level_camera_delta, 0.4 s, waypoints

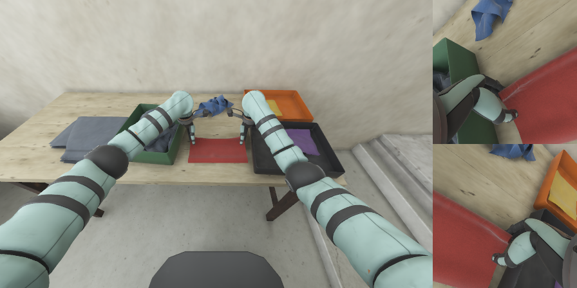R 115 492 431, -15 85 -51, 24 53 81, 30, tips 12 18 104, 18 60 106, 4 61 105. L -105 494 433, 15 85 -51, 24 -53 -81, 30, tips 13 -18 104, 18 -60 105, 3 -61 105. Base. Head 0 40. Camera 1326, 0 77 64, 100 0 0

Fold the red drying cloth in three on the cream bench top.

R499470512516488496499t500500500i500500500m500500500 L500471510515512503499t500500500i500500500m500500500 B500500500
